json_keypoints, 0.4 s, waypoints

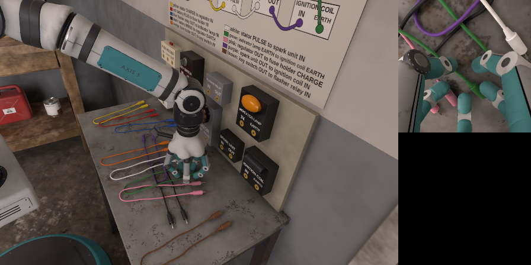R 508 -316 23, 0 0 -100, 89 -45 0, 39, tips 0 -28 147, 26 -8 147, 16 22 147, -16 22 147, -26 -9 147. Base. Camera 145 -693 553, 59 55 -59, 71 -70 5
{"arm": {"points": [507.9, -315.9, 142.7, 481.4, -302.6, 22.7, 534.2, -329.1, 22.6], "thumb": [0.0, -27.5, 146.7], "index": [25.9, -8.4, 146.9], "middle": [16.1, 22.5, 146.5], "ring": [-16.1, 22.3, 146.7], "little": [-26.3, -8.6, 146.5]}, "base": [0.0, 0.0, 0.000]}

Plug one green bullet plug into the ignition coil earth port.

{"arm": {"points": [508.1, -315.2, 140.9, 481.5, -301.8, 20.8, 534.7, -328.6, 20.9], "thumb": [0.0, -27.6, 146.7], "index": [26.7, -8.2, 146.4], "middle": [16.6, 22.6, 146.5], "ring": [-16.2, 22.3, 146.6], "little": [-26.4, -8.7, 146.5]}}
